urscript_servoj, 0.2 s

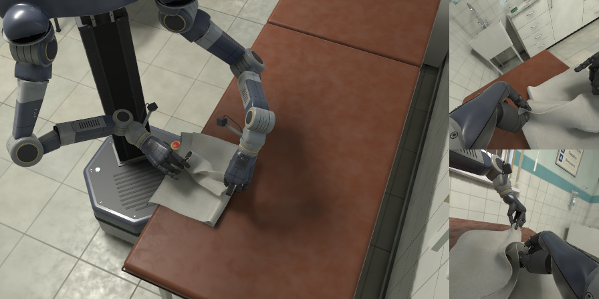R joints 34 38 -132 100 128 60 -55, 359 106 755, 37 57 -73, 84 13 52, 0, tips 25 57 118, 21 71 125, 7 44 124, -12 53 121, -28 103 103. L joints 59 46 -69 87 68 -74 -27, 504 212 793, -10 -10 -99, -73 68 1, 3, tips 12 -38 122, 21 -49 125, 4 -63 124, -13 -49 122, -27 -49 109. Torso joints 511. Camera 1214 -85 2073, -53 21 -82, 36 93 0
servoj([0.5945, 0.6565, -2.2960, 1.7484, 2.2288, 1.0525, -0.9516]) # right
rq_move(255) # right
set_thumb([0.025, 0.057, 0.118]) # right
set_index([0.021, 0.071, 0.125]) # right
set_middle([0.007, 0.044, 0.124]) # right
set_ring([-0.012, 0.053, 0.121]) # right
set_little([-0.028, 0.103, 0.103]) # right
servoj([1.0381, 0.8095, -1.2103, 1.5149, 1.1876, -1.2843, -0.4783]) # left
rq_move(248) # left
set_thumb([0.012, -0.038, 0.122]) # left
set_index([0.021, -0.049, 0.125]) # left
set_middle([0.004, -0.063, 0.124]) # left
set_ring([-0.013, -0.049, 0.122]) # left
set_little([-0.027, -0.049, 0.109]) # left
set_torso([0.511])

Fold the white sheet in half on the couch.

servoj([0.5952, 0.6517, -2.2955, 1.7079, 2.2154, 1.0291, -0.9163]) # right
set_thumb([0.018, 0.066, 0.114]) # right
set_index([0.020, 0.064, 0.123]) # right
set_middle([0.005, 0.040, 0.122]) # right
set_ring([-0.012, 0.052, 0.120]) # right
servoj([1.0250, 0.7979, -1.2115, 1.4870, 1.1782, -1.2589, -0.4982]) # left
rq_move(254) # left
set_thumb([0.018, -0.057, 0.115]) # left
set_index([0.019, -0.032, 0.118]) # left
set_middle([0.004, -0.061, 0.123]) # left
set_ring([-0.013, -0.048, 0.122]) # left
set_little([-0.028, -0.050, 0.109]) # left
